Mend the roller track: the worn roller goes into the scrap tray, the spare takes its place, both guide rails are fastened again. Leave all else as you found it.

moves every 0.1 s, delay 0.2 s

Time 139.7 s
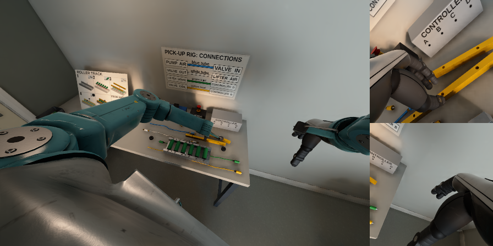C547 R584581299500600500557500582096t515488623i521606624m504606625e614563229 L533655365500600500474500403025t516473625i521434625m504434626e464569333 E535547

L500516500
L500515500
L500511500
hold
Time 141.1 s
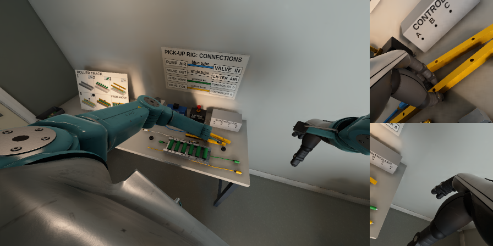C547 R584581299500600500557500582096t515488623i521606624m504606625e614563229 L533663366500600500474500403011t515466625i522441626m504440626e467573331 E535547

Lt501487496i499505498m500504498
Lt502482494i499508497m500505498
Lt501484495
Li499510496m500506497
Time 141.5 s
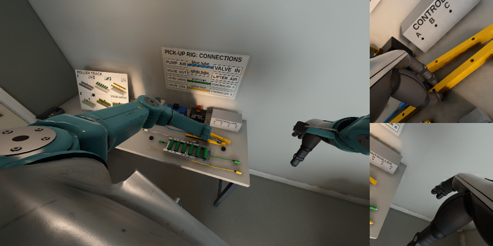C547 R584581299500600500557500582096t515488623i521606624m504606625e614563229 L533663365500600500474500403009t516464624i521441626m504441626e467573331 E535547

hold
Lm500506498
hold
hold
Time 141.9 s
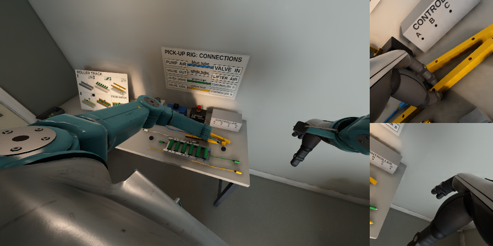C547 R584581299500600500557500582096t515488623i521606624m504606625e614563229 L533663365500600500474500403008t515464624i520442625m504441625e467573331 E535547

L500489500e498491505
L500477500e494484509
L500465500e489479512
L496457499e484476513
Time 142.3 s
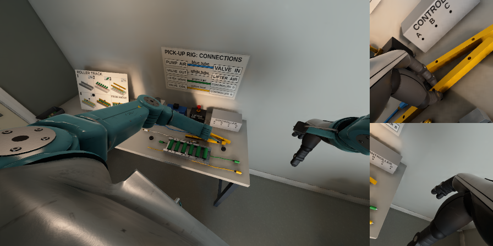C547 R584581299500600500557500582096t515488623i521606624m504606625e614563229 L533658365500600500474500403008t515464624i520442625m504442626e465570332 E535547

L483457493e472474513
L468463487
L458479483
L456493482
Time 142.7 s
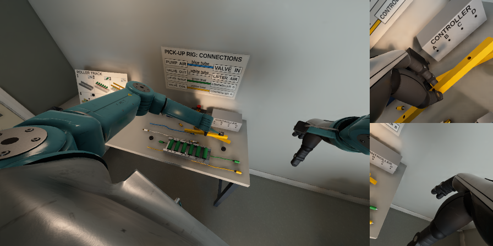C547 R584580299500600500557500582096t515488623i521606624m504606625e614563229 L526640362500600501474501403008t515464624i520442625m504442626e453559338 E535547

L461504484
L470508487
L481512492e488501497
L492514497
